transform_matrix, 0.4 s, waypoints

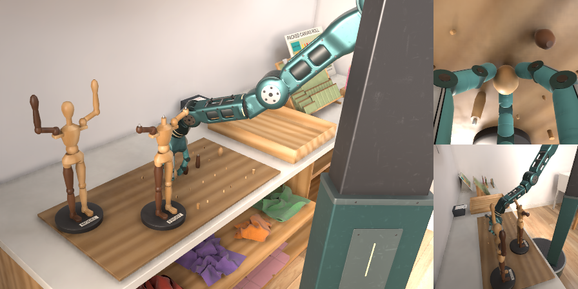R 304 473 43, 0 0 -100, -56 -83 0, 28, tips 0 -22 152, 19 11 153, -20 11 153. Base. Camera -921 451 785, 88 -9 -46, -7 -100 6
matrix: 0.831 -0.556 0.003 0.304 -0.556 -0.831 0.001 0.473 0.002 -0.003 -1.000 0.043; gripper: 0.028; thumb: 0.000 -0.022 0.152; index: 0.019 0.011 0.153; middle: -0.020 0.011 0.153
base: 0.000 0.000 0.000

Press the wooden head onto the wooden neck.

matrix: 0.828 -0.560 -0.001 0.304 -0.560 -0.828 0.001 0.474 -0.001 -0.001 -1.000 0.065; gripper: 0.010; thumb: 0.000 -0.012 0.149; index: 0.003 0.002 0.146; middle: -0.005 0.003 0.147
base: 0.000 0.000 -0.001
